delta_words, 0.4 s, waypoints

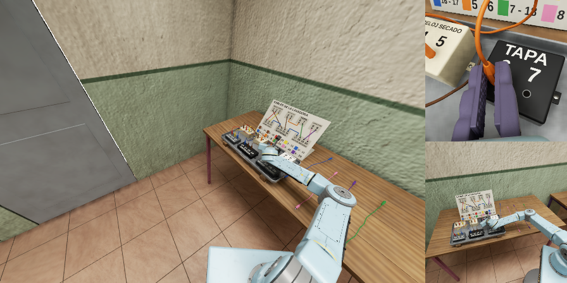R 401 648 719, 42 36 84, 90 0 -45, 9. Base. Camera 741, 0 64 76, 100 0 0

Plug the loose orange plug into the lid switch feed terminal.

R down 14 tipnear 1 close 9 B500500500
